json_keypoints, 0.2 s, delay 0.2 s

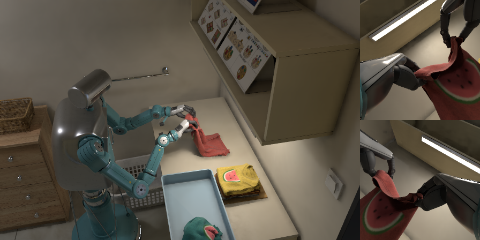R 626 -2 225, 79 32 -53, 49 20 85, 0, tips 16 40 123, 21 55 125, 4 55 124. L 647 128 205, 81 -26 -53, -50 16 -85, 1, tips 16 -42 123, 21 -58 125, 4 -58 125. Base. Camera 293 -1432 1378, 14 79 -60, 98 -20 -3
{"right": {"points": [531.7, -40.4, 288.5, 621.0, -4.2, 216.4, 630.9, -0.3, 233.3], "thumb": [16.0, 40.3, 122.9], "index": [21.0, 55.3, 125.0], "middle": [4.3, 55.0, 124.2]}, "left": {"points": [549.6, 159.3, 268.3, 641.3, 129.9, 196.0, 651.8, 126.5, 213.7], "thumb": [16.3, -42.0, 122.7], "index": [20.7, -57.9, 125.2], "middle": [4.2, -57.7, 125.3]}, "base": [0.0, 0.0, 0.000]}

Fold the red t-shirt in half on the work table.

{"right": {"points": [496.7, -39.8, 251.1, 584.7, -4.0, 177.2, 595.0, 0.1, 194.3], "thumb": [17.0, 53.1, 118.0], "index": [19.9, 45.9, 121.5], "middle": [4.7, 53.1, 122.9]}, "left": {"points": [515.8, 159.0, 233.8, 606.5, 129.9, 160.3, 616.9, 126.6, 177.1], "thumb": [16.5, -53.4, 118.6], "index": [20.3, -48.0, 121.0], "middle": [4.2, -52.9, 123.1]}}
